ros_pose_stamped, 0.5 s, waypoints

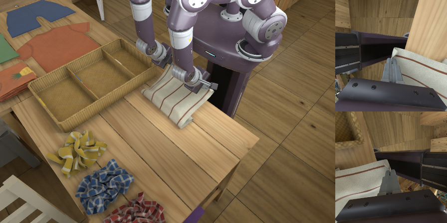R 154 -121 130, -65 0 -76, -76 0 65, 2. L 158 77 127, -65 0 -76, 76 -1 -65, 2. Base. Camera 743 462 831, -42 -44 -79, -72 69 -1
right_pose: {position: {x: 0.1539, y: -0.1215, z: 0.1299}, orientation: {x: 0.662, y: -0.663, z: -0.247, w: 0.247}}
right_gripper: {position: 0.0019}
left_pose: {position: {x: 0.1575, y: 0.0769, z: 0.1274}, orientation: {x: -0.665, y: -0.661, z: 0.247, w: 0.246}}
left_gripper: {position: 0.0020}
base: {forward: 0.0000, left: 0.0000, turn_left: 0.000}

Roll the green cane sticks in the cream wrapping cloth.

right_pose: {position: {x: 0.1291, y: -0.1185, z: 0.0899}, orientation: {x: 0.660, y: -0.661, z: -0.252, w: 0.254}}
right_gripper: {position: 0.0000}
left_pose: {position: {x: 0.1327, y: 0.0799, z: 0.0874}, orientation: {x: -0.662, y: -0.660, z: 0.252, w: 0.252}}
left_gripper: {position: 0.0000}
base: {forward: 0.0004, left: 0.0000, turn_left: 0.000}
